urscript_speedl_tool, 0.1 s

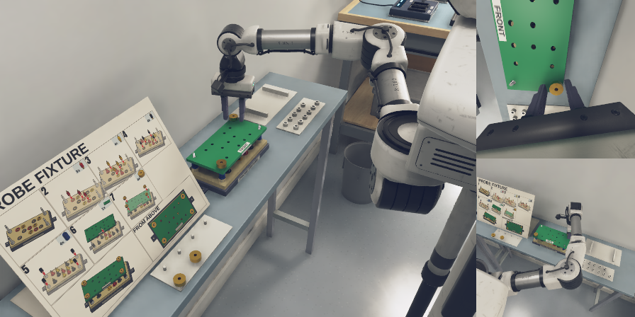R -20 622 999, 0 100 0, -97 0 23, 35. Base. Camera 710, -1 61 79, 100 1 0

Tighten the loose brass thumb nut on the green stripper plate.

speedl(in_tool([-0.006, 0.003, -0.001, 0.01, 0.00, -1.98]), a=5)
rq_move(173)
set_base([0.000, 0.000, 0.00])
